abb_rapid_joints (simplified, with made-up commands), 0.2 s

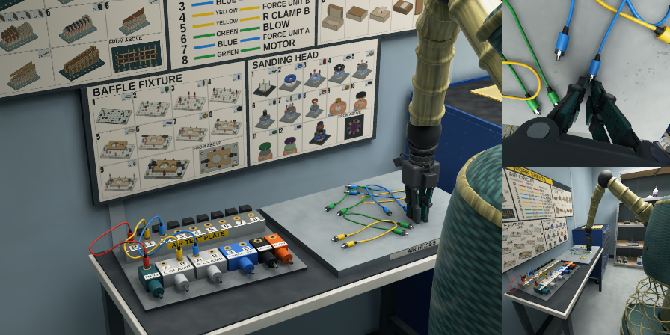R joints 135 6 -24 113 29 -27 151, 634 -456 42, -1 0 -100, -31 -95 0, 11. Torso joints 535. Base. Camera -415 921 931, 72 -57 -41, -63 -78 -2
MoveAbsJ [135.0,5.5,-23.8,112.5,28.8,-27.1,151.0], v10, fine, tool0;
g_MoveTo 11.4;
Set_torso [535.0];
Set_base [0.0,0.0,0.0];

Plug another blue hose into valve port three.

g_MoveTo 22.1;
